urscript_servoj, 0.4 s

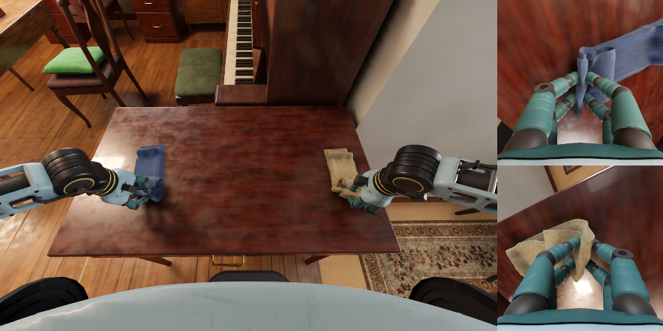R joints 95 85 -122 136 59 -68 -104, 348 -308 172, 18 -6 -98, -93 31 -19, 2, tips 19 -6 132, 19 13 132, -19 11 133, -19 -13 133. L joints 84 90 -112 134 -120 59 40, 361 308 168, 25 -5 -97, 95 -19 25, 3, tips 19 13 132, 19 -6 133, -19 -10 132, -19 10 132. Torso joints 689. Base. Head 0 58. Camera 119 0 704, 53 0 -85, 0 -100 0
servoj([1.6514, 1.4917, -2.1234, 2.3709, 1.0239, -1.1933, -1.8126]) # right
rq_move(249) # right
set_thumb([0.019, -0.006, 0.132]) # right
set_index([0.019, 0.013, 0.132]) # right
set_middle([-0.019, 0.011, 0.133]) # right
set_ring([-0.019, -0.013, 0.133]) # right
servoj([1.4582, 1.5708, -1.9467, 2.3394, -2.0995, 1.0251, 0.7038]) # left
rq_move(249) # left
set_thumb([0.019, 0.013, 0.132]) # left
set_index([0.019, -0.006, 0.133]) # left
set_middle([-0.019, -0.010, 0.132]) # left
set_ring([-0.019, 0.010, 0.132]) # left
set_torso([0.689])
set_base([0.000, 0.000, 0.0000])
set_head([-0.0001, 1.0128])

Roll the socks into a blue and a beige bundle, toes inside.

servoj([1.6964, 1.3057, -2.0385, 2.0666, 1.4819, -1.3000, -2.2037]) # right
rq_move(254) # right
set_thumb([0.019, 0.021, 0.115]) # right
set_index([0.019, -0.029, 0.105]) # right
set_middle([-0.019, -0.028, 0.105]) # right
set_ring([-0.019, 0.027, 0.106]) # right
servoj([1.5163, 1.3726, -1.8597, 2.1489, -1.7581, 1.3012, 0.6968]) # left
rq_move(255) # left
set_thumb([0.019, -0.015, 0.117]) # left
set_index([0.019, 0.032, 0.104]) # left
set_middle([-0.019, 0.028, 0.105]) # left
set_ring([-0.019, -0.030, 0.104]) # left
set_base([0.000, 0.000, 0.0001])
